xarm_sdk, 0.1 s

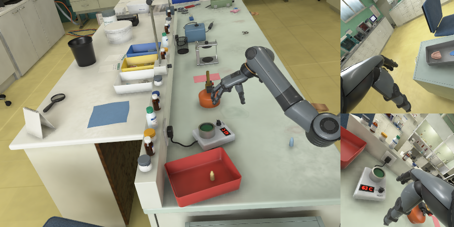R 317 -755 136, 6 -13 -99, 67 -73 14, 96, tips 16 -12 122, 29 104 124, 6 107 125, -13 40 67. L 607 -13 260, 0 0 -100, -100 0 0, 96, tips 17 13 122, 29 -106 123, 6 -107 125, -18 -107 121. Camera 1103 -117 792, -50 -66 -56, -73 67 -14
right.set_servo_cartesian([316.6, -754.6, 135.8, 172.1, 2.5, 42.4])
right.set_gripper_position(850)
right.move_thumb(16.5, -12.4, 122.0)
right.move_index(28.9, 104.2, 124.1)
right.move_middle(5.6, 106.8, 124.7)
right.move_ring(-13.1, 40.3, 66.7)
left.set_servo_cartesian([606.5, -13.1, 259.7, 180.0, 0.0, -90.0])
left.set_gripper_position(850)
left.move_thumb(16.8, 12.6, 122.0)
left.move_index(29.1, -106.0, 123.5)
left.move_middle(5.6, -106.9, 124.6)
left.move_ring(-18.0, -107.0, 121.0)

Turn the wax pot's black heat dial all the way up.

finish()
